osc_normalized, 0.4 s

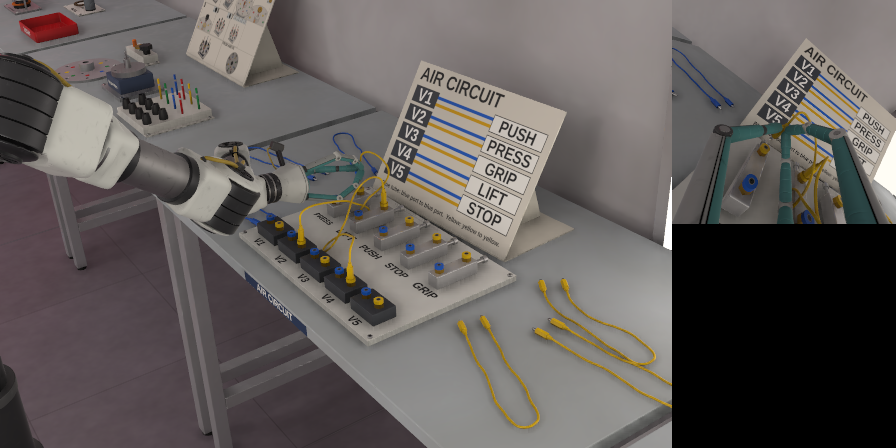R 847 -248 95, 86 -49 -13, -48 -87 13, 3, tips 0 -10 197, 3 6 197, -4 6 197. Base. Camera -691 -1006 902, 77 41 -48, 43 -90 -7

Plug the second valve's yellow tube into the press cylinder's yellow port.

[-0.003, 0.005, -0.013, -0.006, 0.012, 0.013, 0.85, 0.000, 0.000, 0.000, 0.000, 0.000, 0.000, 0.000, 0.000, 0.000, 0.000, 0.000, 0.000]
